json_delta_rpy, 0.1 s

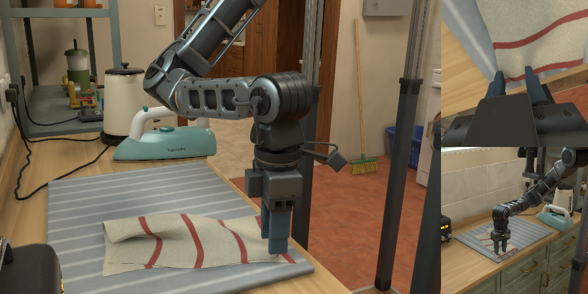R 509 311 39, 0 0 -100, -23 -97 0, 36. Camera 794 808 370, -35 -89 -30, -93 37 0

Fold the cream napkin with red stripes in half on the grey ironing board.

{"arm": {"position": {"x": -0.3, "y": 0.3, "z": 3.9}}}
